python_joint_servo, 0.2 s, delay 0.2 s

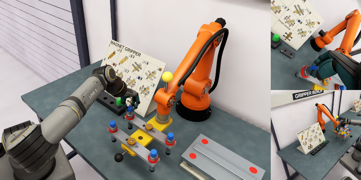R joints -89 -56 -68 121 -76 64 43, 454 -44 201, -3 -5 -100, 100 -3 -3, 8, tips 14 29 104, 18 50 104, 3 50 105. Torso joints 556. Base. Camera 105 -602 782, 45 67 -60, 83 -55 1
arm.servo_j([-1.561, -0.975, -1.181, 2.104, -1.323, 1.118, 0.758])
arm.gripper.move(0.008)
arm.move_thumb(0.014, 0.029, 0.104)
arm.move_index(0.018, 0.050, 0.104)
arm.move_middle(0.003, 0.050, 0.105)
torso.move(0.556)
base.move(0.000, 0.000, 0.000)

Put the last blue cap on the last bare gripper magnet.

arm.servo_j([-1.539, -0.976, -1.173, 2.136, -1.352, 1.092, 0.781])
arm.gripper.move(0.001)
arm.move_thumb(0.014, 0.035, 0.103)
arm.move_index(0.018, 0.048, 0.103)
arm.move_middle(0.004, 0.046, 0.104)
